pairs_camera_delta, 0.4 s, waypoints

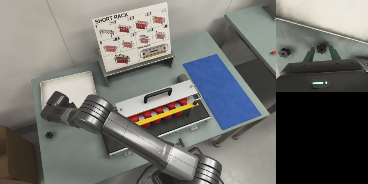R -373 154 1123, -1 50 87, 80 -51 31, 52. Base. Camera 1082, 1 -50 -87

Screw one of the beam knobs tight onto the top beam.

position x=-1 y=+6 z=+10 rotation rx=+0.0 ry=+0.3 rz=+0.4 | base forward=+0 left=+0 turn_left=+0.0
